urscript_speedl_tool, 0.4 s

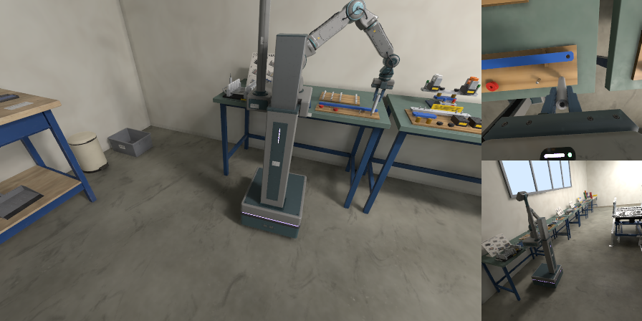R 854 451 1337, 0 100 0, 92 0 -40, 19. Base. Camera 569, 0 57 82, 100 0 0

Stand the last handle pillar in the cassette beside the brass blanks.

speedl(in_tool([0.007, -0.024, -0.229, 0.00, 0.00, 0.00]), a=5)
rq_move(255)
set_base([0.000, 0.000, 0.000])
